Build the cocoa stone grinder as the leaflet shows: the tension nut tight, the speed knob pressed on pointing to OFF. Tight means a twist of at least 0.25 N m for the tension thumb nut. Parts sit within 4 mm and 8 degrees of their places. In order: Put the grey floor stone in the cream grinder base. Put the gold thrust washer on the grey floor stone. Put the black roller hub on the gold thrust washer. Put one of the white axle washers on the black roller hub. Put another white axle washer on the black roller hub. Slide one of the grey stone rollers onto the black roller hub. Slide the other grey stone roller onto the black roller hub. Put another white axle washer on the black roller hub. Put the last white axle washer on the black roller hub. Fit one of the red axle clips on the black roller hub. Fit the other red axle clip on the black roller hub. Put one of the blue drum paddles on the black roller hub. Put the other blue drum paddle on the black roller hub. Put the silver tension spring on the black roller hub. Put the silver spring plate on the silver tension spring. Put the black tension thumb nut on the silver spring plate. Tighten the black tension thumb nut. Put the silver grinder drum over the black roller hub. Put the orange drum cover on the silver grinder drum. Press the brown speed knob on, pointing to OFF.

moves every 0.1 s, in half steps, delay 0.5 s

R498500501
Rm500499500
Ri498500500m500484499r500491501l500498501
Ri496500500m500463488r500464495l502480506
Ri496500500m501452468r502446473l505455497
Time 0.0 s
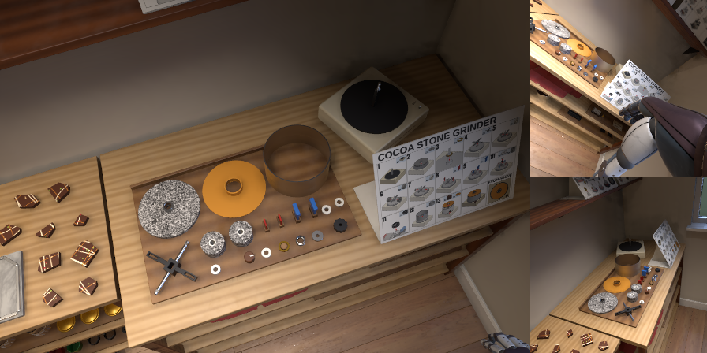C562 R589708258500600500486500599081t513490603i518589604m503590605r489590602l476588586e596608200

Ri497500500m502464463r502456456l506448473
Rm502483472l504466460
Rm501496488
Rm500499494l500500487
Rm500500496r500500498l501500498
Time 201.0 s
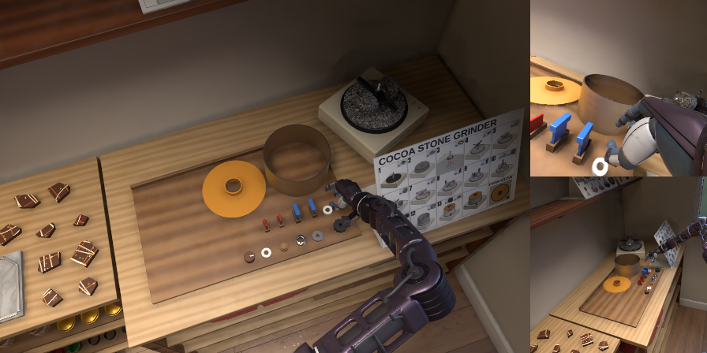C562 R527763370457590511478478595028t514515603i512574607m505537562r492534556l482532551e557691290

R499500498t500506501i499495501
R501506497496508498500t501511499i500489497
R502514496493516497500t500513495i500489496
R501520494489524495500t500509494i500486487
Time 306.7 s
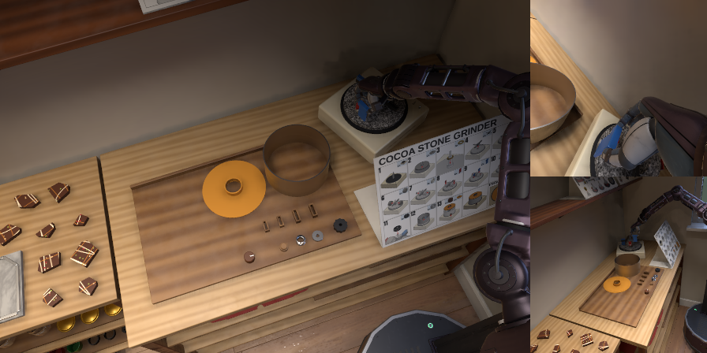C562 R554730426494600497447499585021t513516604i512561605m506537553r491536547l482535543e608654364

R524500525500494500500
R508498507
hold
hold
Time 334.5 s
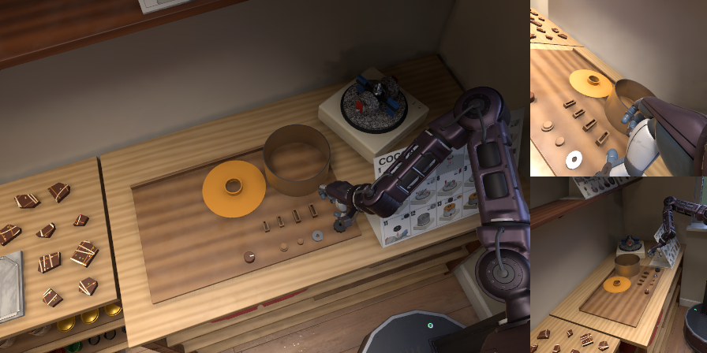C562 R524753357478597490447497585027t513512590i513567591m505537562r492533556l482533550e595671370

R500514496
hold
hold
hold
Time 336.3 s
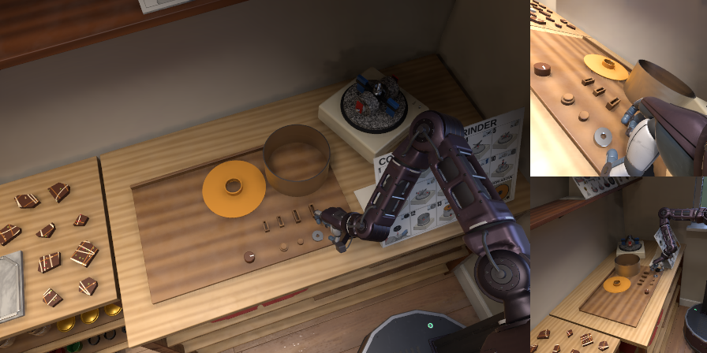C562 R522776351477597488446497584027t513512590i513567591m505537562r492533556l482533550e577686370

hold
hold
Rt499498501
Rt499503501i501495501
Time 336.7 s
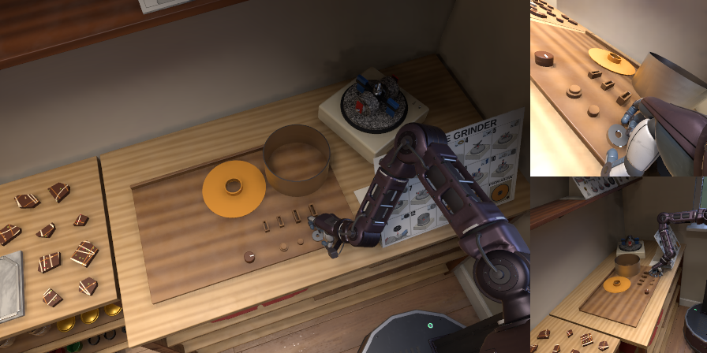C562 R518785350477597489446497584027t513512590i513567591m505537562r491533556l482533550e570693367

Ri501495500
Rt499504500i501495500
Ri500495500
Ri500495500
Rt499502500i500495500
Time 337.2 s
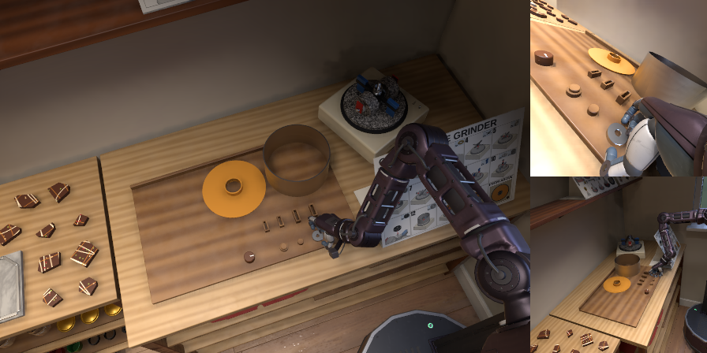C562 R518785350477597489446497584026t515513590i513567591m505537562r492533556l482533550e570693367

Rt498498501i500495500
Ri500495500
R497502501t498502500i500498499
R498500499t499506500i501496498m500500498r500500498l500500498
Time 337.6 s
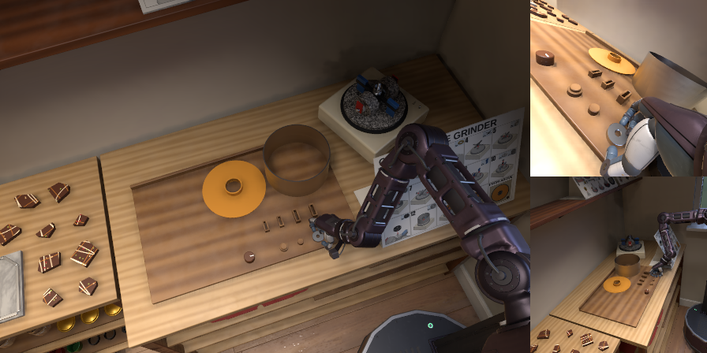C562 R518785350477597488446497584021t515515590i514560592m505537562r492533556l482533550e570693367

R498488499t499510498i501494496m500500497l501500498
R498472499r500500497
R501458498t500508498i501492497m501500497l501501498
R501452496t501504499i501494498r500500498
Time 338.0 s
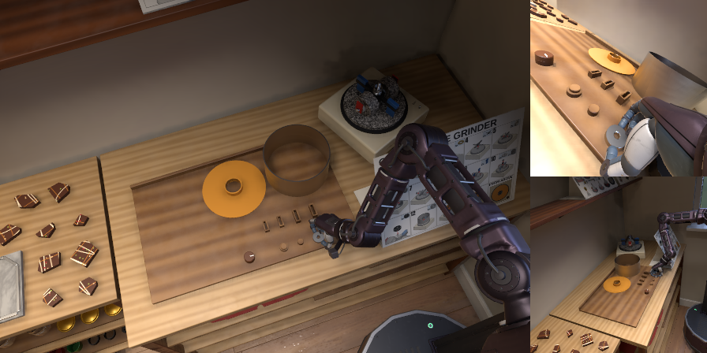C562 R518785350477597489446497584019t515514590i514556592m505537562r492533556l482533550e570693367

R501462496t501502499m500500497r500500498l500500498
Ri501494498r500500498l500500498
Rm500500497r500500498
Rr500501498
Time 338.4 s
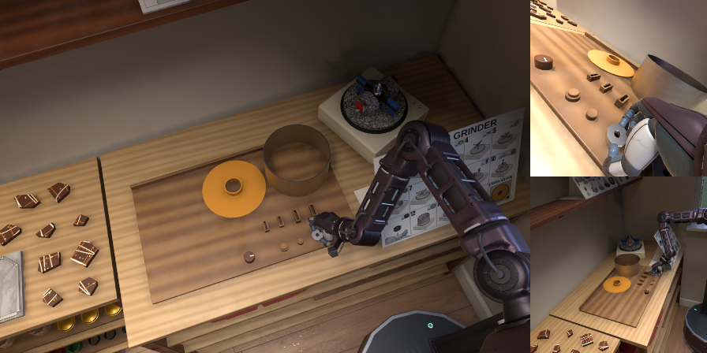C562 R518782350477597489446497584016t514518590i514557591m505537559r492533553l483533548e571691368

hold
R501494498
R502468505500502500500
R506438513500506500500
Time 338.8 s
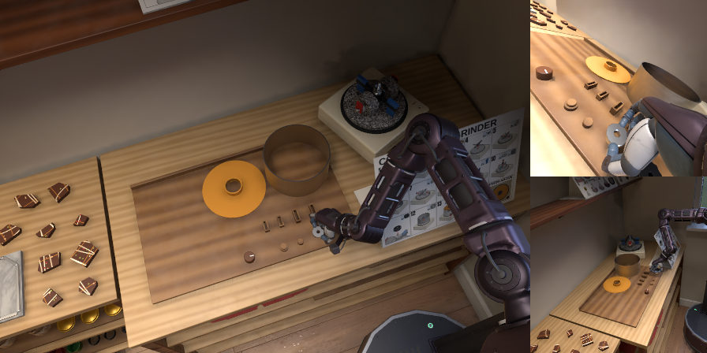C562 R518776350477597489446496584016t515519591i514558592m505537556r492533551l482533546e575687369

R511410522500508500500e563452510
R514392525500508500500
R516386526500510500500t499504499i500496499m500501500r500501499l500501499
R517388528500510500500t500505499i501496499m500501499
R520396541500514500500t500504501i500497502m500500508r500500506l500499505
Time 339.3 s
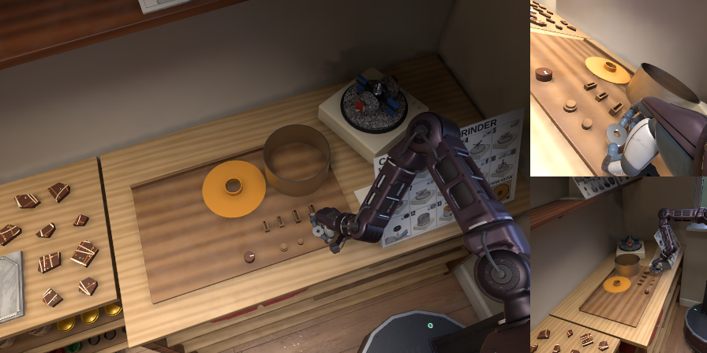C562 R518773351477597489446496584016t515519591i514558592m506537555r492534550l482533545e576686369

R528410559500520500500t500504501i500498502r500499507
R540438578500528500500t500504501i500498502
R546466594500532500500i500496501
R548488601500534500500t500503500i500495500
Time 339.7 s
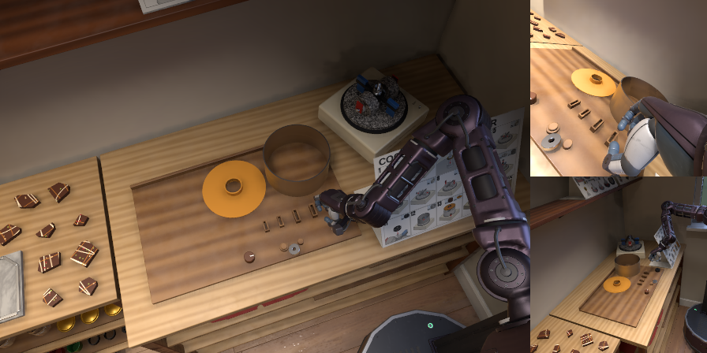C562 R520756355476597490451496587011t515520590i515552590m506537555r492534549l482533545e590676371

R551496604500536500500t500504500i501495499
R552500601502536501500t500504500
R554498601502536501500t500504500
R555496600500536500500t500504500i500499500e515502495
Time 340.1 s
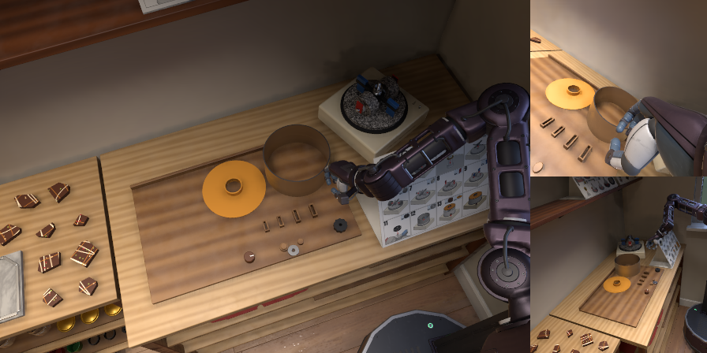C562 R526735368475597494464497593004t515526590i515548592m506537562r492534555l482532549e605667369

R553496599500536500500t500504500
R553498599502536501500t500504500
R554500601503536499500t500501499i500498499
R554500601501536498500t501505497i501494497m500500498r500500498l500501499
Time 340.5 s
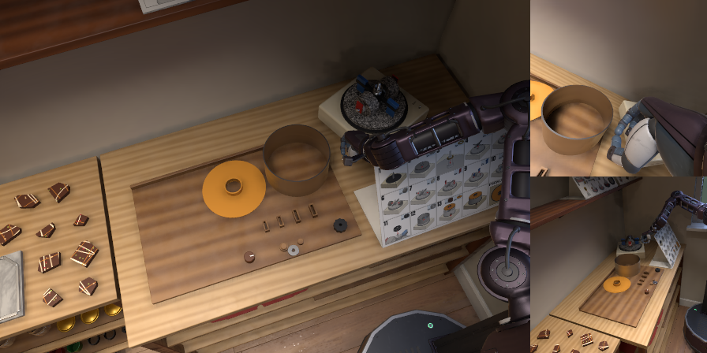C562 R535734387474596499485497599000t515530590i516543592m506537562r492534556l482532550e612663366

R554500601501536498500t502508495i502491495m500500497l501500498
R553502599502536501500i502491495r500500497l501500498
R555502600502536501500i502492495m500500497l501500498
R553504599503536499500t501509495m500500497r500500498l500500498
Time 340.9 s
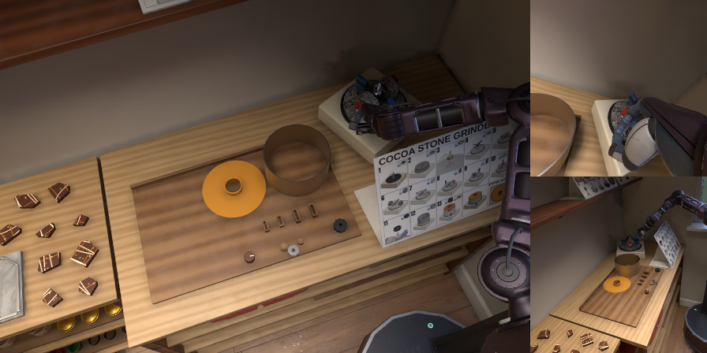C562 R547733411474596506513497599000t514534591i516543592m506537562r492534556l482532550e614663366

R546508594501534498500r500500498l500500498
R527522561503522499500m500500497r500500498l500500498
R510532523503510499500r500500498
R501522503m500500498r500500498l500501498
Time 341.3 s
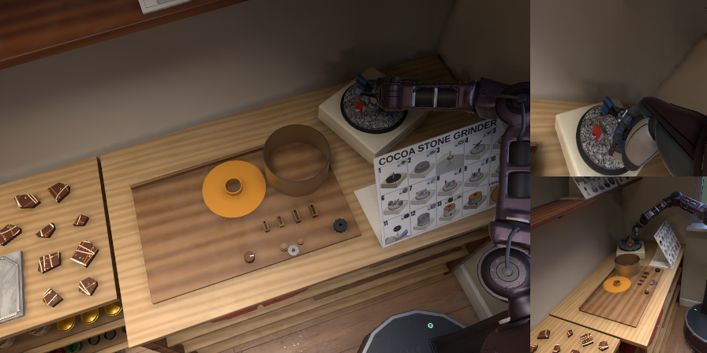C562 R557733430476596511535498594000t514534591i516542591m506537560r492534554l482533549e610666367

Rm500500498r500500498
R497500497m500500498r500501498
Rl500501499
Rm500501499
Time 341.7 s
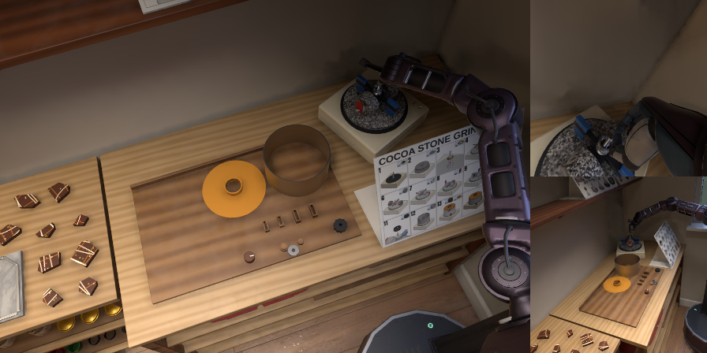C562 R567736451479596517557498582000t514534591i516541591m506537557r492534551l482533546e601673370

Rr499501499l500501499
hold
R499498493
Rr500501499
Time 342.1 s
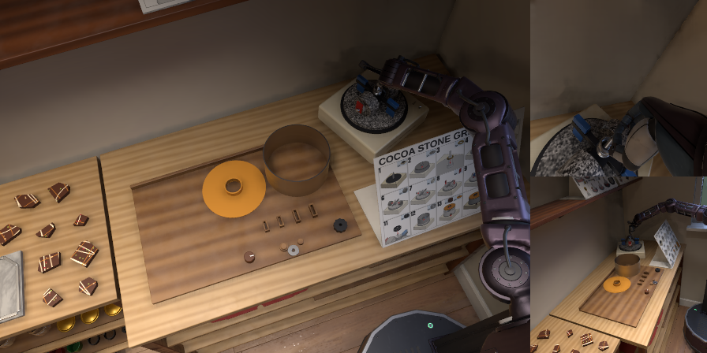C562 R568739452480596518558497582000t514534591i516541591m506537554r492534549l482534544e599675371

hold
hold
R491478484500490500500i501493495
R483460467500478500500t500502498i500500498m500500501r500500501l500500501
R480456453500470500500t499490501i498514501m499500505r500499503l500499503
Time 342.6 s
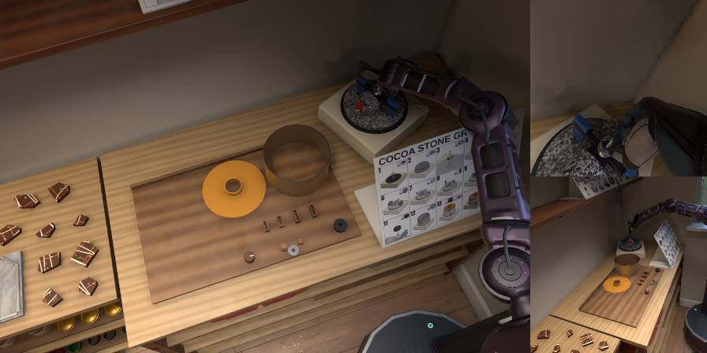C562 R568739452480596518558497582000t514534591i516541591m506538553r491535548l482535543e599675371

R478468448500466500500t498480501i498523501m499498507r500498507l501497505
R474482446500462500500i498519501m500499507r500499504l501498506
R474494446500462500500t500487500i498514499m500499505
R476500447499462502500t500494499r500500502
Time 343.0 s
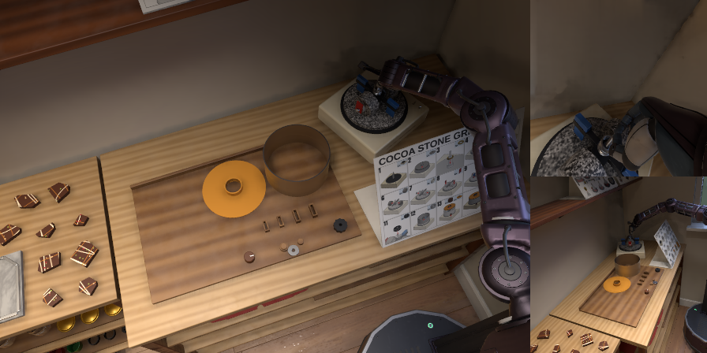C562 R567738451479596517556497583000t514534591i516541591m506538553r492536547l482535543e601674370

R476502447500462500500
R474500446500462500500
R472498446500462500500r500500502e525498491
R472498446498462499500e523500492
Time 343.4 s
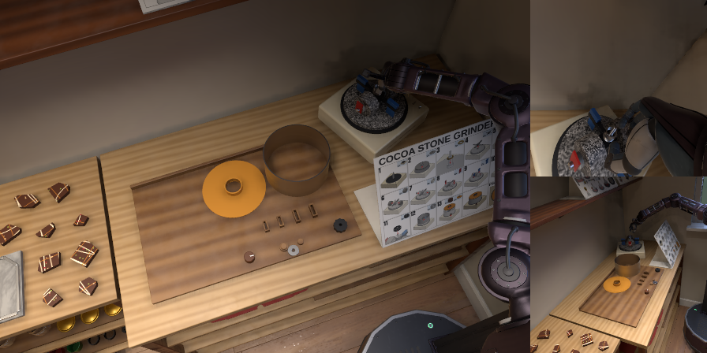C562 R563731441476596513535496594018t513518592i515561592m505536560r492534552l482532548e610667368

R474498446498462499500e518498492
R472498446500462500500e512490492
R471498448499464502500e509492493
R471500448500464500500
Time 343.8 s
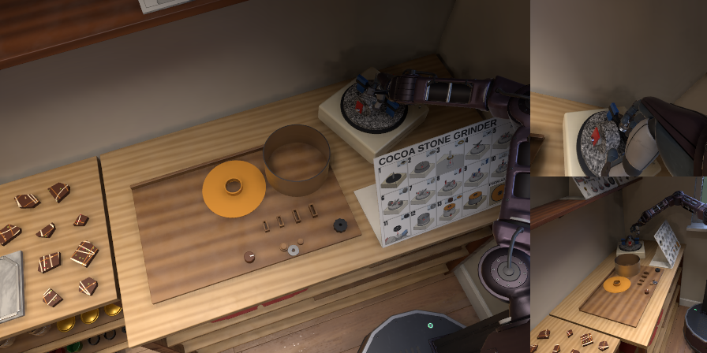C562 R558732431474596506509496600026t513513591i513567591m505536562r492534554l482533550e617664365

R473502450500464500500
R473512448500462500500
R475524449500462500500
R477534454498468499500
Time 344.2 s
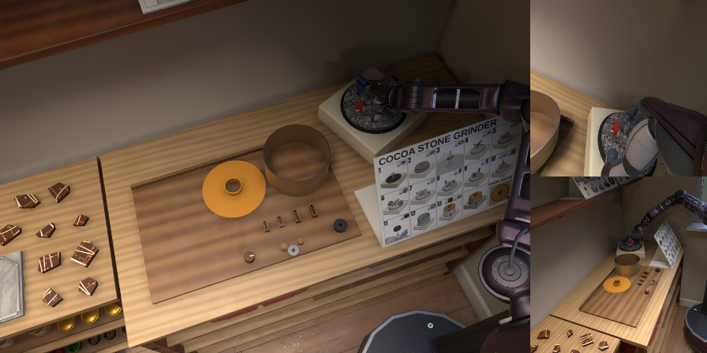C562 R553731420474596499482496598027t513512591i513567591m505536562r492534556l482533550e621663363

R482536465498476499500
R489526478500486500500
hold
hold
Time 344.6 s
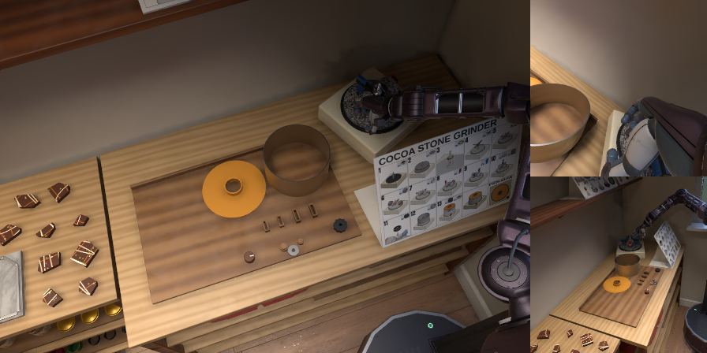C562 R548732410475596492458496590027t513512591i513567591m505536562r492534556l482533550e622662362

hold
B504501501
B517502502
B532504504
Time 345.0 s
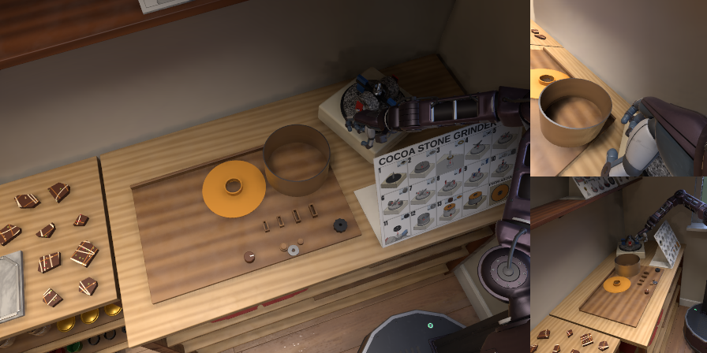C562 R545739403477596488442496581027t513512591i513567591m505536562r492534556l482533550e621663363

B541506506
B542506507
R500498496 B535505506
B520503503
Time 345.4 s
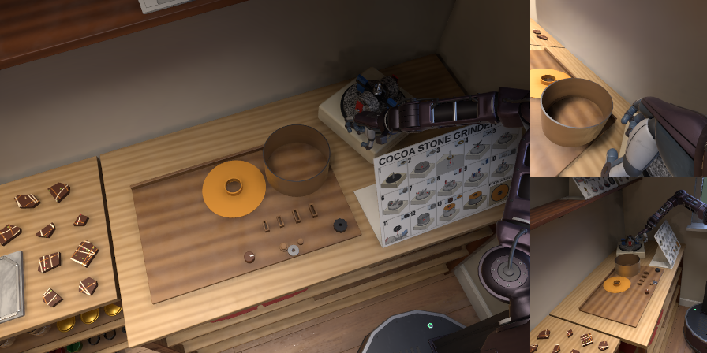C562 R544739402476596487442496581027t513512591i513567591m505536562r492534556l482533550e620663363

hold
hold
hold
hold
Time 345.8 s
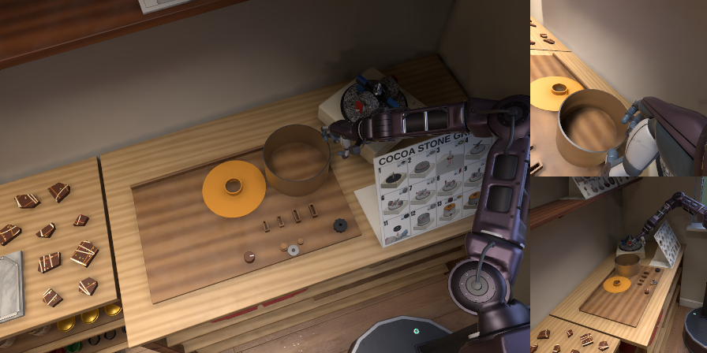C562 R526739395477597487440497580027t513512591i513567591m505536562r492534556l482533550e603664358

hold
hold
hold
R501500494500498500500
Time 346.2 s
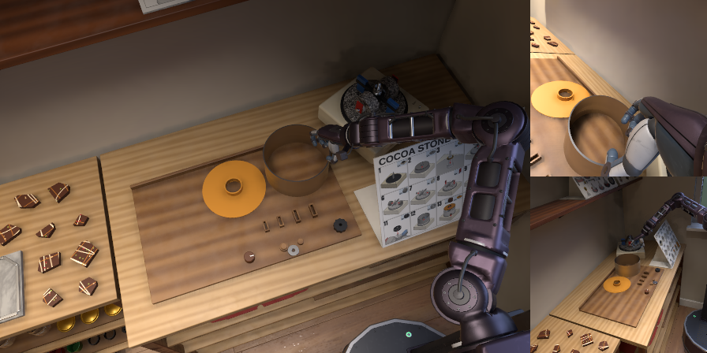C562 R522739393477596487440496580027t513512591i513567591m505536562r492534556l482533550e598663355

R497500477500490500500
R496498455500480500500
R493498436500470500500
R493500425500464500500
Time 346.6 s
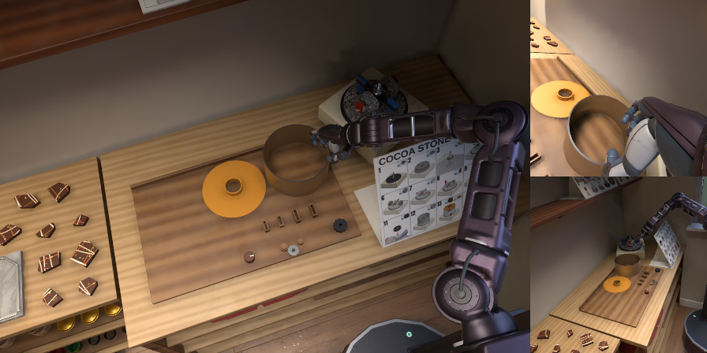C562 R521739393477596487440496580027t513512591i513567591m505536562r492534556l482533550e598663356

R490502422500464500500
R489504419500462500500
R488508421500462500500
R488512425500462500500
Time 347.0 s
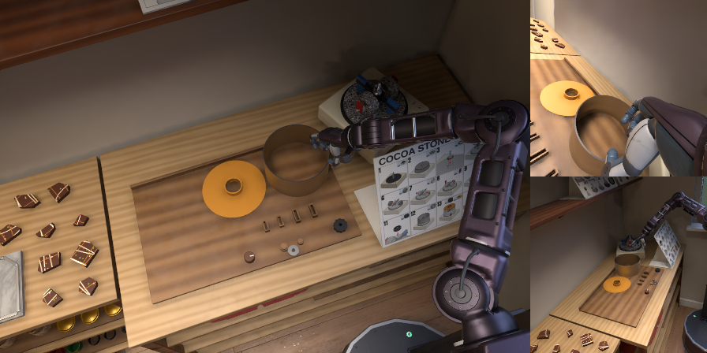C562 R521739389478596485435496576027t513512591i513567591m505536562r492534556l482533550e599662355

R485520428500462500500
R481528433498462499500
R475538441498462499500
R470546448500462500500
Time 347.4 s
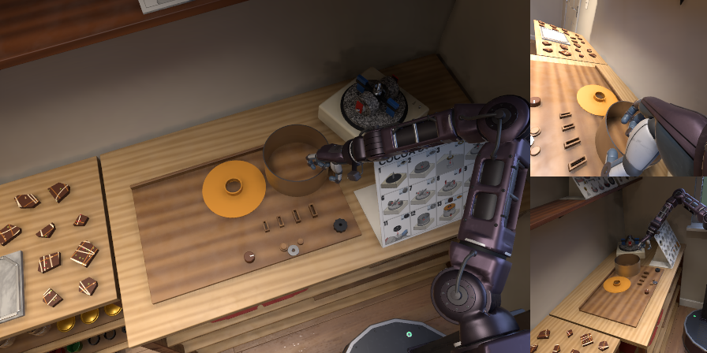C562 R520739374482596481418496557027t513512591i513567591m505536562r492534556l482533550e596655353

R465556455500464500500
R462562462500464500500
R460572467500464500500
R455578468500462500500
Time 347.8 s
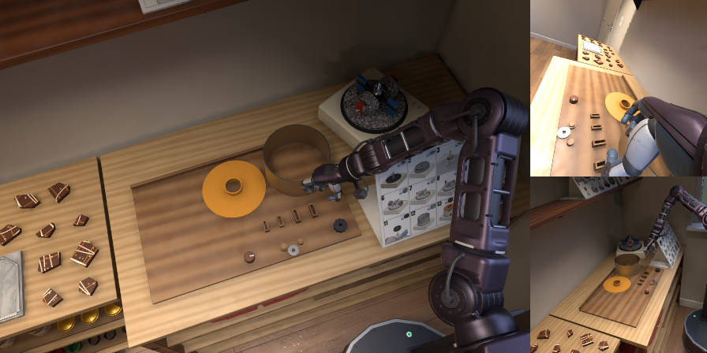C562 R518742362487597478407496536027t513512591i513567591m505536562r492534556l482533550e585649353

R453578471500462500500
R457572473502464501500
R463562475502470501500
R471548481502476501500
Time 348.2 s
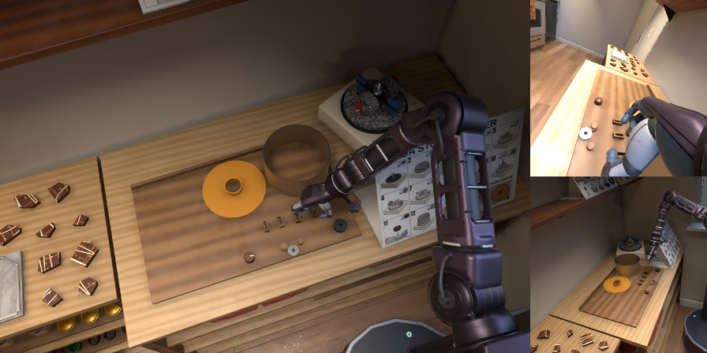C562 R511753351495596474400496507027t513512591i513567591m505536562r492534556l482533550e571656357

R483528488
R493510495500496500500
hold
hold
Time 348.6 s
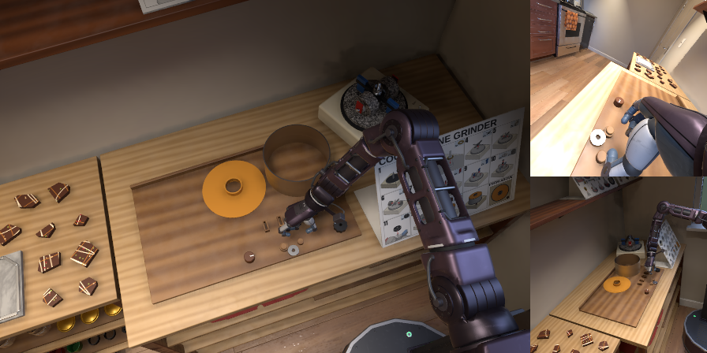C562 R503769345502596474402496480027t513512591i513567591m505536562r492534556l482533550e556670360

hold
hold
hold
R502498501
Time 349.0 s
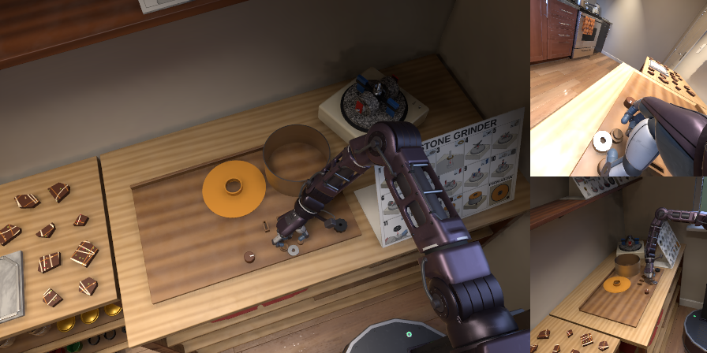C562 R499776343505597474405497469027t513512591i513567591m505536562r492534556l482533550e552678360

hold
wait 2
R504522485
R507544475502498501500
R506548476
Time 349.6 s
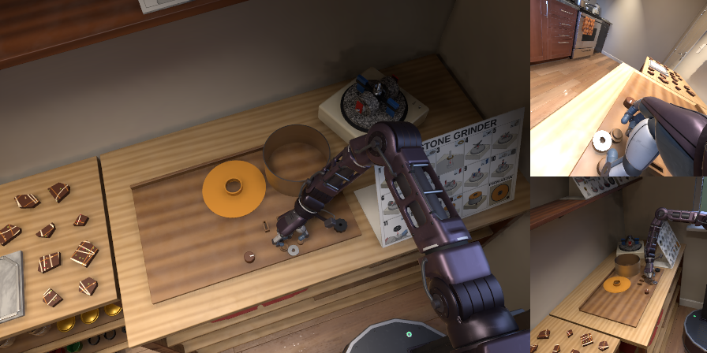C562 R499776343505596474405496469027t513512591i513567591m505536562r492534556l482533550e552678360

R502538490
R502522494
hold
hold
Rt501504500i501495500
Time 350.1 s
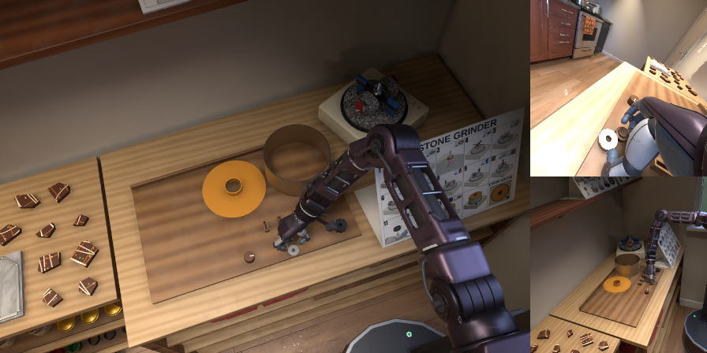C562 R500781341505597474405496469027t513512591i513567591m505536562r492534556l482533550e552682360

Rt501505500
hold
Ri500495500
R503506497i500495500
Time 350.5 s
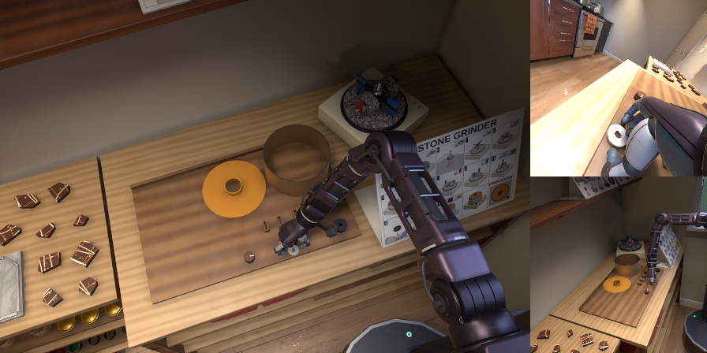C562 R500785340504597475405496469026t513513590i513567591m505536562r492534556l482533550e551686360

R503502499
R503496499t500502500i500500501
R504480500t500502499i501498499r500500499
R504464500t500505499i501495498m500500498r500500497l500500498
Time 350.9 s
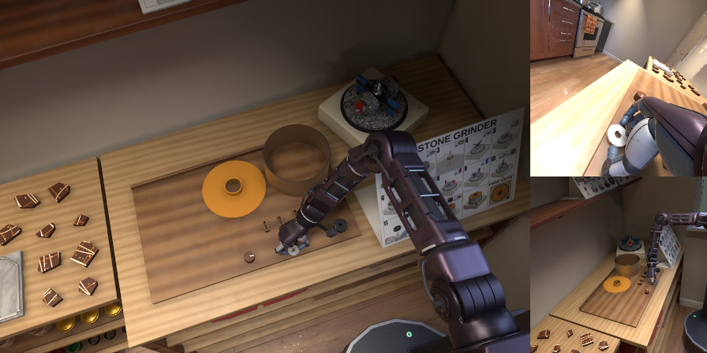C562 R500785340504597475405495469020t514517590i514562591m505536562r492534556l482533550e551686360

R503454497t500507498i501491497m500500497
R502456496t501507498i501492497l501500498
R502472496t500501501i500498502m500500502r500500502l500500502
Rt500500502i500498503
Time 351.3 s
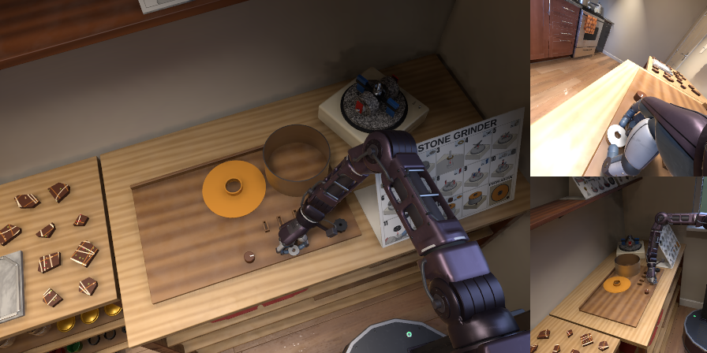C562 R500785340504597475405496469018t514517591i514559591m505536562r492534556l482533550e551686360

Rt500501502i500498503
Rt500503500i500496500
Rt500505500i500495500
Rt500505500i500495500
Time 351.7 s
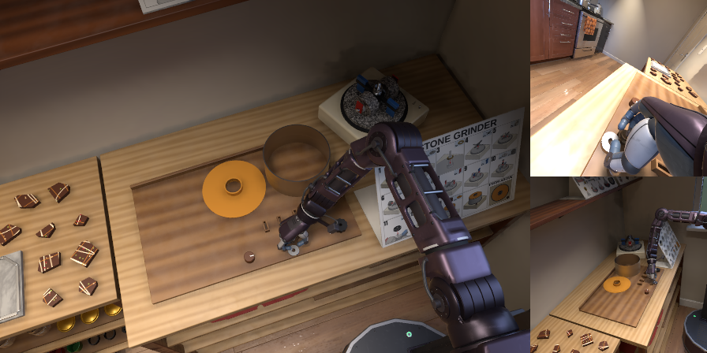C562 R500777340504597475405496469007t514524589i515552589m505536560r492534553l482533548e552678360

Ri500495500
Rt500503500i500496499
R501492498t499489500i498515499
R502482496t499483500i498521499
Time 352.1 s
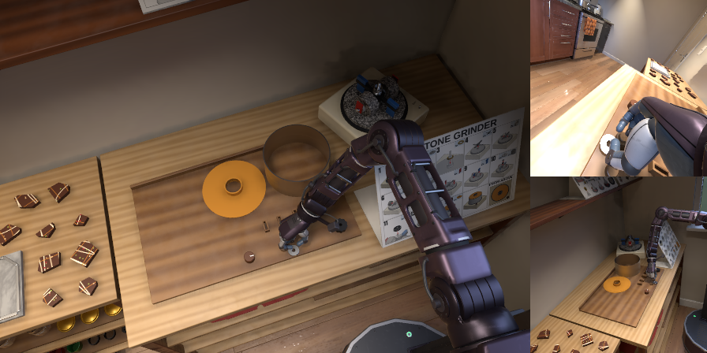C562 R500776340505597475405496469005t514526591i515549592m505536562r492534555l482533550e552677360

R502480496t499484501i498520500
R502488496t500489501i499511500
Rt499496499
Rt500498499
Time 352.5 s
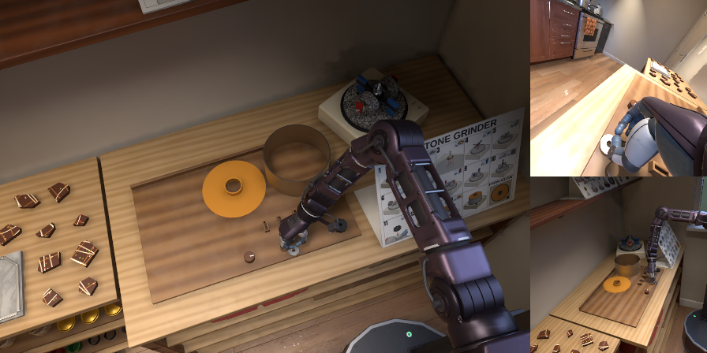C562 R500776340505597475405496469000t514530591i516544592m505536562r492534555l482533550e552677360

hold
R500500500
R497510512
R497518523499500497500
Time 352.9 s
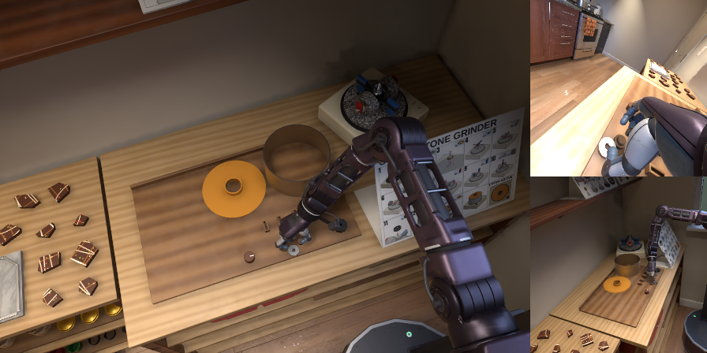C562 R501773340505597475405496469024t513514592i514565592m505536562r492534555l482533550e553674360

R498516519
hold
hold
hold
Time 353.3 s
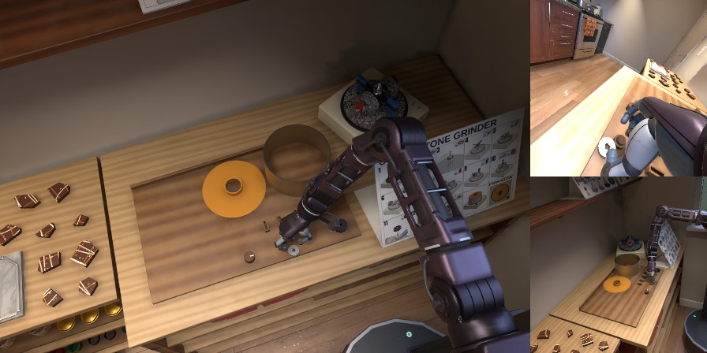C562 R501773340505597475405496469027t513512591i513567592m505536562r492534555l482533550e553674360

R500526485502500501500
R499550476
R501554478
R500538489
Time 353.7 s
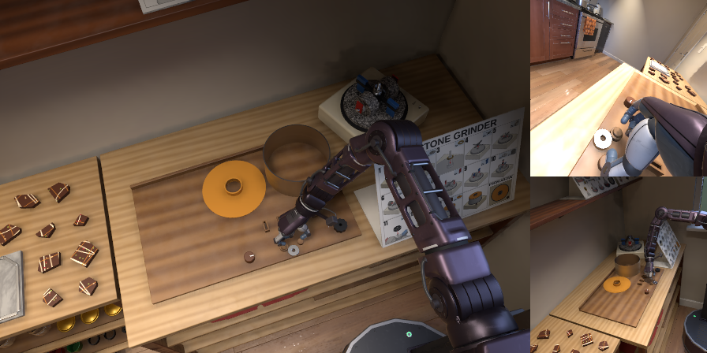C562 R500775343506596474405497469027t513512591i513567592m505536562r492534555l482533550e552677359

R500522496
R501508498
hold
hold
